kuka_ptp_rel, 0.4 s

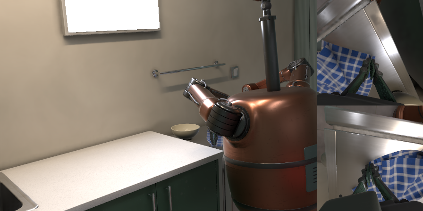R joints 99 89 -119 76 -63 65 -27, 558 -553 878, 1 0 -100, -40 92 0, 2. L joints 114 -2 -99 57 114 -65 30, 600 -266 878, 8 -8 -99, 72 70 0, 2. Torso joints 336. Camera -757 1188 1494, 77 -61 -19, -63 -78 -7

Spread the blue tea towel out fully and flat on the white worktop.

R: PTP_REL {A1 2.80, A2 1.42, A3 1.65, A4 0.23, A5 -1.13, A6 4.47, A7 0.59}
R: GRIP(5.0)
L: PTP_REL {A1 1.94, A2 1.09, A3 2.64, A4 -0.10, A5 0.46, A6 -3.02, A7 -0.21}
L: GRIP(0.0)
